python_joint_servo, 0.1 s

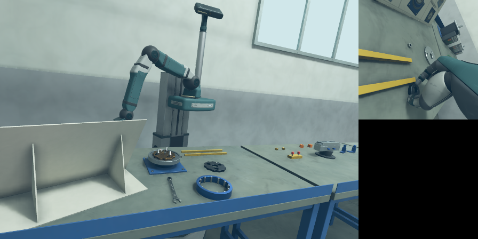R joints 91 63 103 -28 -27, 45 -569 15, -27 -12 -95, 34 -94 2, 14, tips 13 27 124, 15 68 125, 7 44 68. Torso joints 828. Base. Camera 1010 -874 404, -75 63 -18, 63 77 10
arm.servo_j([1.594, 1.104, 1.794, -0.484, -0.467])
arm.gripper.move(0.014)
arm.move_thumb(0.013, 0.027, 0.124)
arm.move_index(0.015, 0.068, 0.125)
arm.move_middle(0.007, 0.044, 0.068)
torso.move(0.828)
base.move(0.000, 0.000, 0.000)

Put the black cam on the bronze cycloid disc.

arm.servo_j([1.613, 1.102, 1.768, -0.414, -0.185])
arm.gripper.move(0.000)
arm.move_thumb(0.016, 0.031, 0.124)
arm.move_index(0.015, 0.065, 0.124)
arm.move_middle(0.007, 0.044, 0.065)
